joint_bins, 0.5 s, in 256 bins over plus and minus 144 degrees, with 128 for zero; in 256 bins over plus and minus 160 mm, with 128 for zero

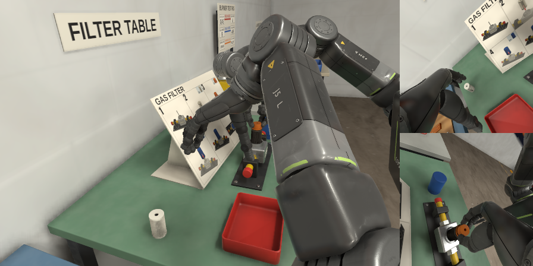R joints 136 9 -123 74 -43 116 7, 466 -116 147, 0 1 -100, -72 -69 0, 18, tips 16 29 124, 24 63 125, 5 62 125, -10 42 57, -22 41 51. L joints 112 51 -62 113 81 -101 53, 478 210 220, 0 0 -100, -100 9 0, 96, tips 15 12 123, 21 -106 124, 4 -106 125, -13 -107 122, -28 -104 102. Torso joints 180. Base. Camera 337 622 459, 37 -83 -42, -92 -38 -5

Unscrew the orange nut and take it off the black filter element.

132 135 135 149 103 119 92 9 128 128 128 128 128 128 128 128 128 128 129 127 128 128 128 128 128 128 128 128 128 128 255 128 128 128 128 128 128 128 128 128 128 128 128 128 128 128 129 128 128 128
